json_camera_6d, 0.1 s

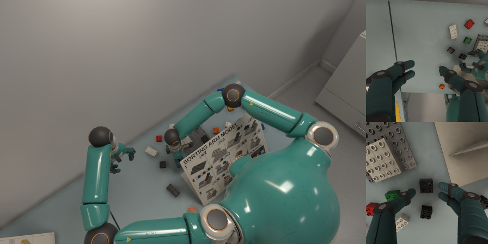R -22 182 1159, 9 51 86, 29 81 -51, 45, tips 0 -32 146, 12 30 147, -12 31 147. L -242 168 939, 9 51 86, 80 -55 24, 49, tips 0 34 145, 12 -32 146, -12 -32 146. Base. Camera 1932, -9 -51 -86
{"right": {"position": [-0.022, 0.182, 1.159], "rotation": [0.953, -0.293, 0.075, 0.289, 0.811, -0.509], "gripper": 0.045, "thumb": [0.000, -0.032, 0.146], "index": [0.012, 0.030, 0.147], "middle": [-0.012, 0.031, 0.147]}, "left": {"position": [-0.242, 0.168, 0.939], "rotation": [-0.588, -0.669, 0.456, 0.804, -0.546, 0.237], "gripper": 0.049, "thumb": [0.000, 0.034, 0.145], "index": [0.012, -0.032, 0.146], "middle": [-0.012, -0.032, 0.146]}, "base": [0.000, 0.000, 0.000]}

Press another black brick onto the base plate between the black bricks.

{"right": {"position": [-0.021, 0.188, 1.169], "rotation": [0.951, -0.300, 0.079, 0.297, 0.808, -0.508], "gripper": 0.045, "thumb": [0.000, -0.032, 0.146], "index": [0.012, 0.030, 0.147], "middle": [-0.012, 0.030, 0.147]}, "left": {"position": [-0.242, 0.168, 0.939], "rotation": [-0.588, -0.668, 0.456, 0.804, -0.546, 0.236], "gripper": 0.050, "thumb": [0.000, 0.034, 0.145], "index": [0.012, -0.033, 0.146], "middle": [-0.012, -0.033, 0.146]}, "base": [0.000, 0.000, 0.000]}
